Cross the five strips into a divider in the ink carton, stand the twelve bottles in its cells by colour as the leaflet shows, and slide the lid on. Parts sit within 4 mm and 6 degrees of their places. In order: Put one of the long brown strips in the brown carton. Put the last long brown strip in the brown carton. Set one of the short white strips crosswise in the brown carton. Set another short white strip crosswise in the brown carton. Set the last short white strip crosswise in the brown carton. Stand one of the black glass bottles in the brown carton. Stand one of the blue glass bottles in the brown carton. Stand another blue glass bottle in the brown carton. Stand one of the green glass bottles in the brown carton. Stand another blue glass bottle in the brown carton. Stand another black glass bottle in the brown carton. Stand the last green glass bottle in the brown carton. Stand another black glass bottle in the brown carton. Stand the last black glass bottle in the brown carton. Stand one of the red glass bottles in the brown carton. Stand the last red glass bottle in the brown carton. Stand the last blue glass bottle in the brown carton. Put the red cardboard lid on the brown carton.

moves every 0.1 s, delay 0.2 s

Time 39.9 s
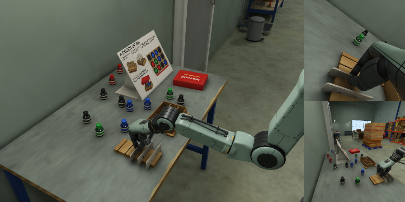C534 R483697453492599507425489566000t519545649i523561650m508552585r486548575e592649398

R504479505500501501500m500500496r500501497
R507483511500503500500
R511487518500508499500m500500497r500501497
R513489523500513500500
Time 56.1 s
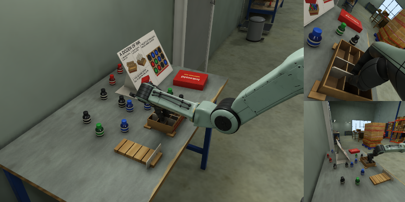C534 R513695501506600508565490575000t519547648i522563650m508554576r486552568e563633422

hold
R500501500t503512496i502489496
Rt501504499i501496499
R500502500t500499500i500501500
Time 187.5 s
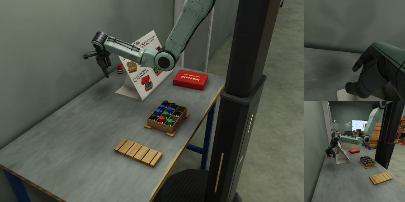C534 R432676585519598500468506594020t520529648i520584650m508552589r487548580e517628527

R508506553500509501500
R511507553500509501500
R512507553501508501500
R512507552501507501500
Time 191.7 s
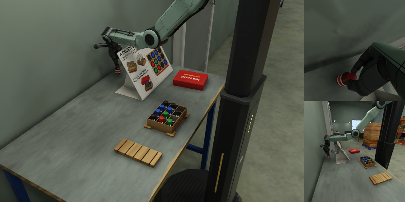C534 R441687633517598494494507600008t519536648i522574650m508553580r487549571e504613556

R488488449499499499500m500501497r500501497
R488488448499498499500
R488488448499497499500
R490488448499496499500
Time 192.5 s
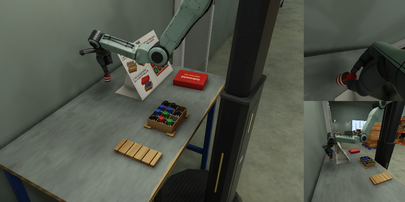C534 R431675588518598496487506599008t519536648i522574650m508553576r487551568e510624532

R510491448499492499500
R518493450499491499500
R525494453499489499500
R530495456499488499500
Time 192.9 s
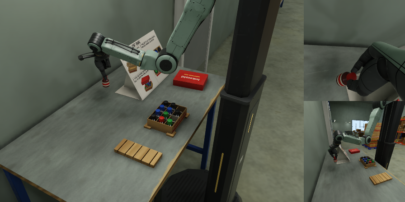C534 R434671564518598498475506597008t519536648i522574650m508553576r487551568e517629522

R534497458499488499500
R534497458499487499500t503513497m500501500r500501500
R533497457499487499500
R531497457499489499500
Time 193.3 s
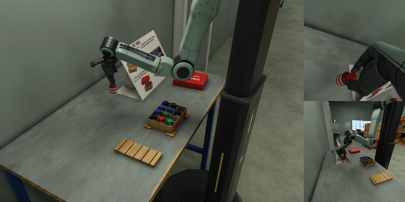C534 R448669545518598502457506590008t519536648i522574650m508553576r487551568e534635516

R528497459499491499500
R522498465499494499500
R516499474
R508500486
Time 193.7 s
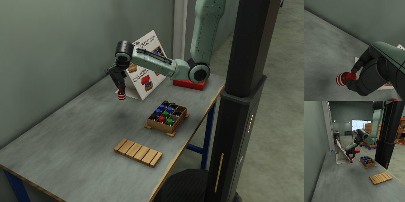C534 R461667527518598505444506582009t520536648i522574650m508554576r487552567e550637514

R502501496
hold
hold
hold
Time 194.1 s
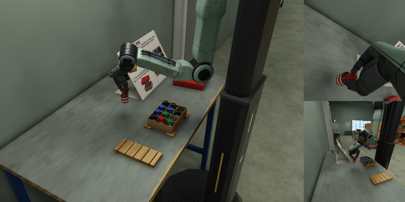C534 R464667521518598505443507582009t520536648i522574650m508554576r487552567e554637514

B495500496
B485500489
B475500482
B466501476
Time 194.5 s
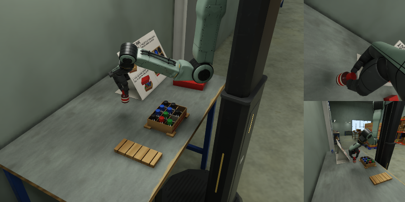C534 R465668522519598504444508582009t520536648i522574650m508554576r487552567e554637513

B458501470
B451501466
B446502462
B443502459
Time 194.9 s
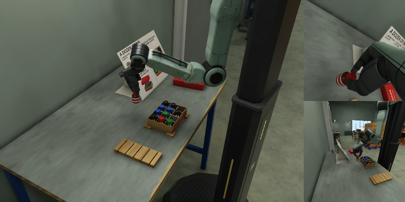C534 R480667520519598502451508587009t520536648i522574650m508554576r487552567e566637506

R501499500 B442502459
B443502459
R500500500 B446502461
B450502465
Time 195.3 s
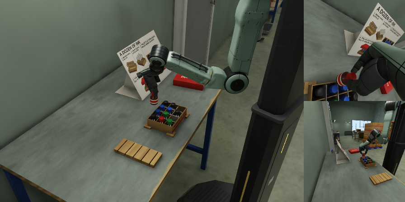C534 R504667516519598500462507592009t520536648i522574650m508554576r487552567e587637491

B457501469
B465501475
B474501481
B483501489
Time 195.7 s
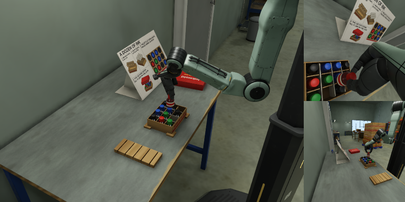C534 R522667510519598498472507596009t520536648i522574650m508554576r487552567e603637476

R498500501 B493500496
hold
hold
hold
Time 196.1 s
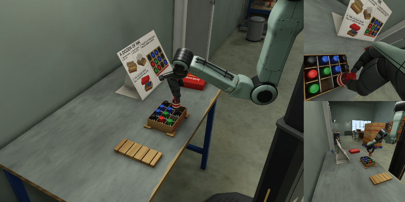C534 R527667508519598498475507596009t520536648i522574650m508554576r487552567e608637470

hold
hold
R499498496
R497498493500499500500
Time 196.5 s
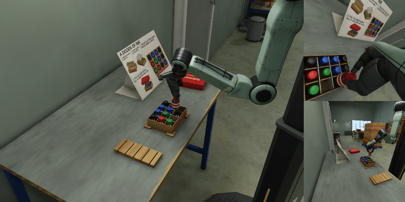C534 R527667508519598497475507596009t520536648i522574650m508554576r487552567e608637470

R496504487
R496510483500499500500
R497514486500499500500
R499514493
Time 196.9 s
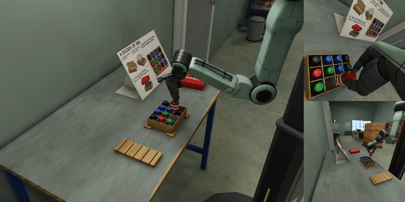C534 R526668504519598498474507596009t520536648i522574650m508554576r487552567e608637470

R500509498
R499502500500499501500
hold
R500499499
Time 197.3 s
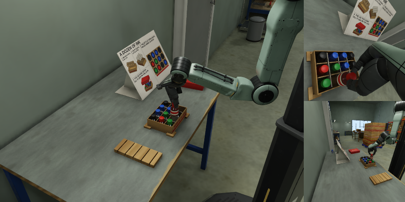C534 R525673501519598498473507596009t520536648i522574650m508554576r487552567e609637470

R500501499
R500504500
R500508500501500500500
R500510499502500500500
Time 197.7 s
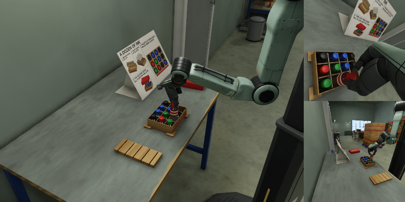C534 R525673501518598499472507596009t520536648i522574650m508554576r487552567e610637470

R500510499502500501500
R501510500
R501511500501500500500
R500512500
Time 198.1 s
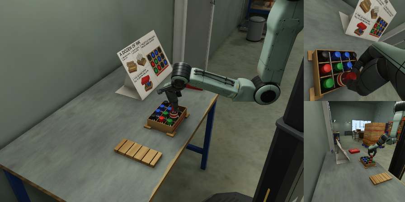C534 R525678501518598501472504596009t520536648i522574650m508554576r487552567e611637470

R500513500
R500515500
R500516500
R500515500
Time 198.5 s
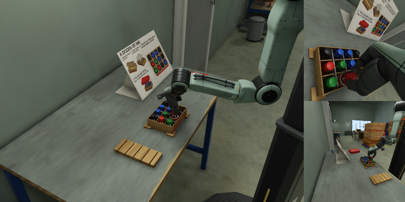C534 R525684501518598502472504596009t520536648i522574650m508554576r487552567e612637470

R500514500
R500508500
hold
hold
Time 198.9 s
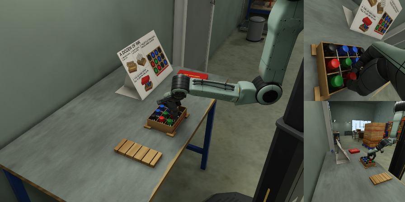C534 R525690501518598502472504596009t520536648i522574650m508554576r487552567e613637470

R500500500t503510497i501490497
R500501500t501503499i500497499
Rt500499500i500501500
hold
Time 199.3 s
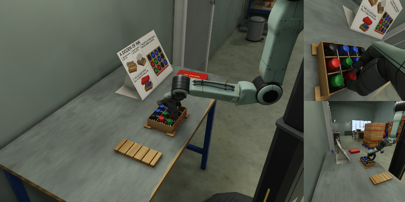C534 R525691501518598502472504596009t521536648i521574650m508554576r487552567e613637470

Rt499499500i500501500
hold
Rt500497500i500503500
R500499500t500494500i499506500m500498503r500499503
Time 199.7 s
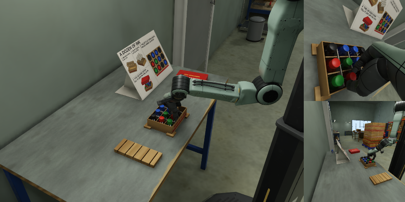C534 R525691501518598502472504596012t520534648i521576650m508554576r487552567e613637470

R501491501i499506500m500499507r500497507
R504483504500501500500t500498500r500497508
R510480511500503500500m500500507r500498508
R517479518500505500500m500500506r500500505
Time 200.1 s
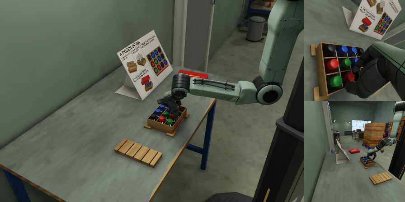C534 R525688501518598502472503596019t520529648i520582650m508553580r487549572e613637470

R524477525499507500500m500499506r500500503
R527475529499509500500t499500500i499500500r500500502
R528475530500510500500
R527476529500510500500
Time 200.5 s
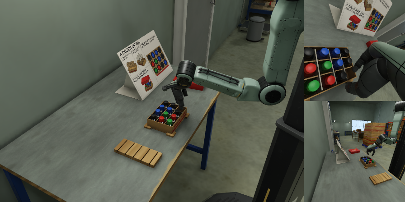C534 R534678510517599499481505598019t520530648i520583650m508552588r487548579e617637469

R524479526500508500500m499501501
R520483522501506500500
R515490516501504499500
R511497511501502499500
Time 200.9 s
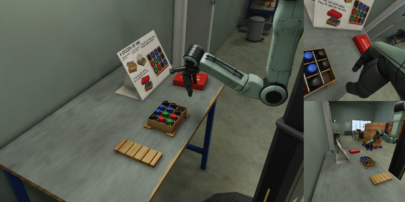C534 R545668522515599495494506600019t519529648i520583650m508552589r487548580e619636467

R505500506
R501500502
hold
hold
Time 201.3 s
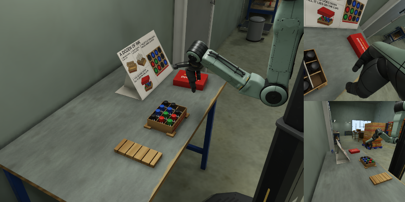C534 R549666526516599495497505600019t519529648i520583650m508553589r487548580e619636466

hold
B500500494
B500500485
B500500483
B500500490
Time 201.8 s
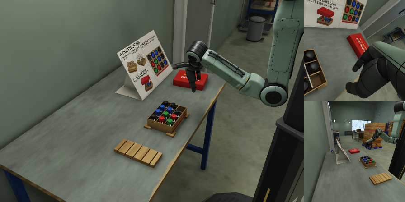C534 R549666527516599496498505600019t519529648i520583650m508553589r487548580e619636466

B505500498
B513500501
B522500501
B531500500
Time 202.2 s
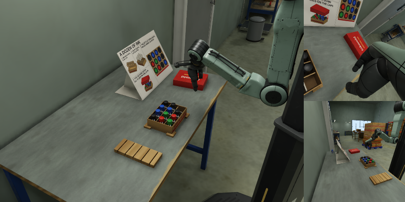C534 R552666529516599495501505600019t519529648i520583650m508553589r487548580e619636467

B539500500
B546500501
B552500501
B555500500
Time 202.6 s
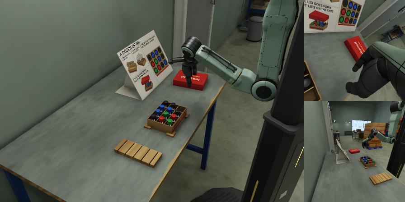C534 R544666540516599495501504600019t519529648i520583650m508553589r487548580e612636478

B557500500
B559500501
B559500501
B557500500
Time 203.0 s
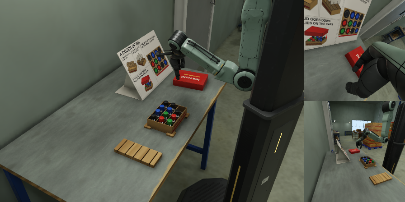C534 R531666561516599495501505600019t519529648i520583650m508553589r487548580e599636498

B554500500
B549500500
B542500501
B535500501
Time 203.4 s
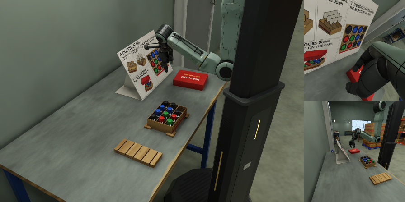C534 R517666582516599495501505600019t519529648i520583650m508553589r487548580e585636519

B528500500
B519500500
B509500500
hold
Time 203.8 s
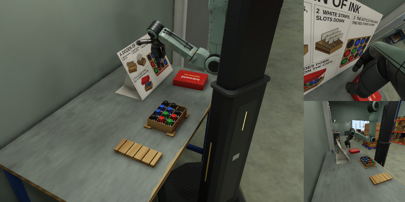C534 R508666596516599495500505600019t519529648i520583650m508553589r487548580e576636533

hold
R505497510
R508497524
R510496536
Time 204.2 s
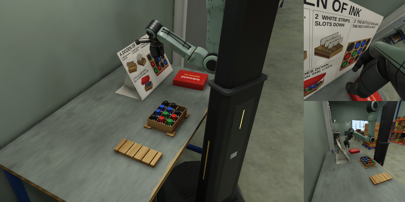C534 R507666597516599495500505600019t519529648i520583650m508553589r487548580e575636535

R513495543500501501500
R516494546500502501500
R517494548501502501500
R516494549501502501500
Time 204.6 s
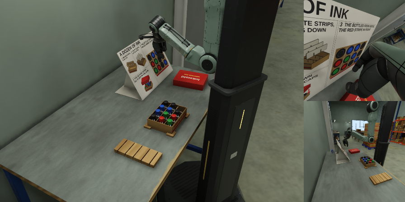C534 R511664612515599494501506600019t519529648i520583650m508553589r487548580e570637536

R516495550501503501500
R516495550501504501500
R515495550501504501500
R512495550502505501500
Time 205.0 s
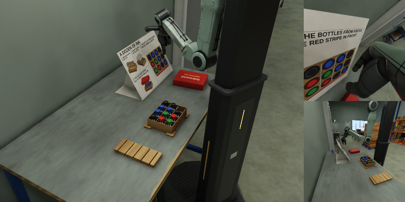C534 R519662633513599493504507600019t519529648i520583650m508553589r487548580e562637544

R510496551502506501500
R506498552501506501500
R501499552501507501500
R495501550501509502500
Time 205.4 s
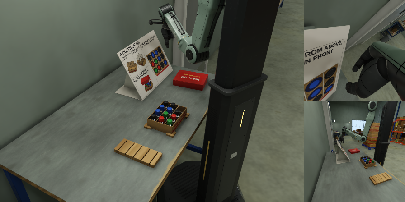C534 R525660656510599492512506599019t519529648i520583650m508553589r487548580e556634559

R488503547501509502500
R479506541502509501500
R471508535502510501500
R463512526502511501500
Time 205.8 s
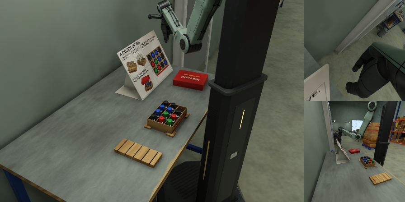C534 R523661678507599490524508597019t519529648i520583650m508553589r487548580e549628578

R459516518502512501500
R456519505502512501500
R456521493501512502500
R458522483501513502500
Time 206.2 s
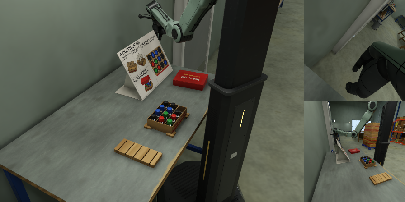C534 R509667690504599491540507591019t519529648i520583650m508553589r487548580e539618591

R461522476502513501500
R464522474501510501500
R468520477500507501500
R476516483500504501500
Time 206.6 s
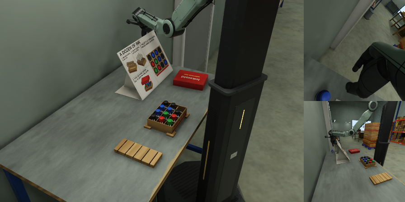C534 R490677684501600492557507582019t519529648i520583650m508553589r487548580e527613592

R485513488
R493506494
hold
hold
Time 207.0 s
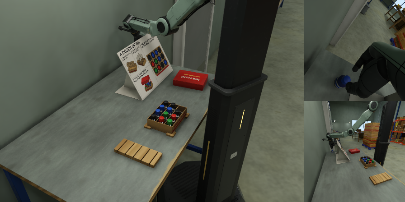C534 R479684676499600492563507578019t519529648i520583650m508553589r487548580e520610591

hold
hold
hold
R499500501
hold
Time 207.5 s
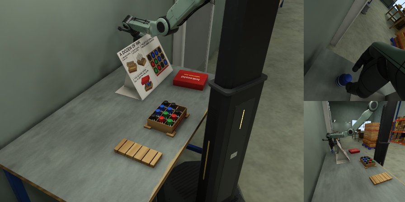C534 R479685676499600492562507578019t519529648i520583650m508553589r487548580e520610591

hold
hold
R501507501
R502513502500501500500
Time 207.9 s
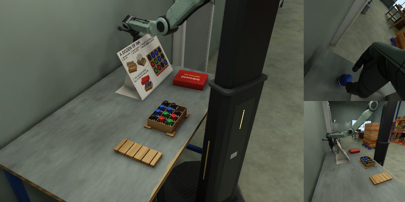C534 R479685676499600492562507578019t519529648i520583650m508553589r487548580e520609591

R502515501
R501513501501500500500
R500507500
hold
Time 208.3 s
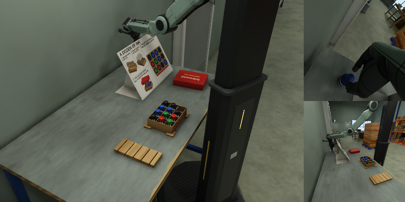C534 R479689677499600492563507577019t519529648i520583650m508553589r487548580e519608593

hold
hold
R500501500t500501500i500498500
R500502500t500504500i500495500
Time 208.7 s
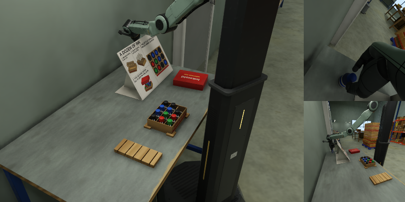C534 R479691677499600492563506577019t519529648i520583650m508553589r487548580e519607593

hold
Ri501495500
Rt500503500i501495500
Ri501495500
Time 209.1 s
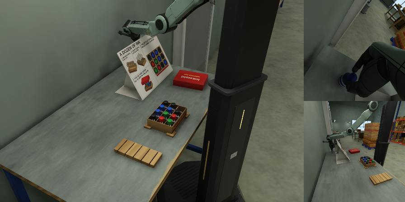C534 R479692677499600492563507577015t519532648i520580650m508553589r487548580e518607593

Rt500503500i500495500
Rt500499500i500499500
Rt500504499i500495498m500500499r500500499
Rt501509498i501490497m500500496r500500496
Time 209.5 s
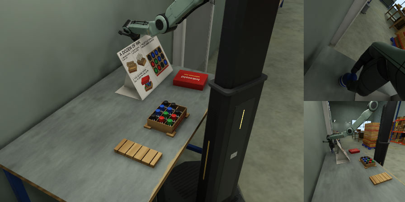C534 R479692677499600492563507577010t519534648i521575651m508553590r487548580e518607593

Rt502513497i502487496
R500499500t501513497m500500496r500500496
R498495496t501514496i502487496m500500496r500500497
R495491491r500500497
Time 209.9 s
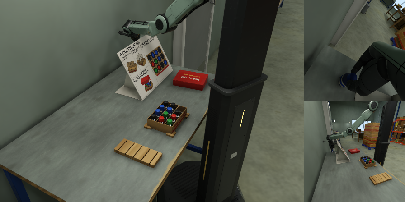C534 R479692677499600492563507577009t520535648i521573650m508553586r487548576e518607593

R490490482500499500500t501514496m500500496r500500497
R485491472500497500500i502486495m500500496r500501497
R481491463500493500500r500501497
R478490458499489499500m500500497r500501497
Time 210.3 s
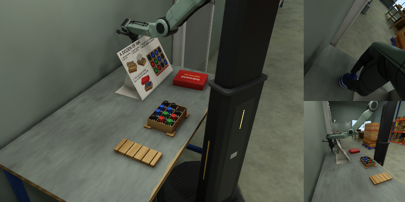C534 R476688671499600493562507578008t519536648i521573650m508553582r487548572e519610589

R476490456499485499500m500500497r500501497
R475490455500483500500
R476490455500483500500m500501497r500502499
R476489455499482500500
